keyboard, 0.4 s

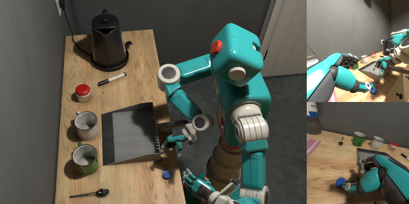R 57 1011 588, -21 81 -55, -93 1 36, 32, tips 10 2 82, 10 60 83, 4 29 49, -7 27 44, -14 26 39. L 127 918 464, -13 54 83, 90 42 -14, 52, tips 9 0 82, 14 -62 83, 3 -62 83, -8 -62 80, -19 -63 71. Camera 1916, 0 78 63, 100 0 0

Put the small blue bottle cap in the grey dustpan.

R> f34 L> f34
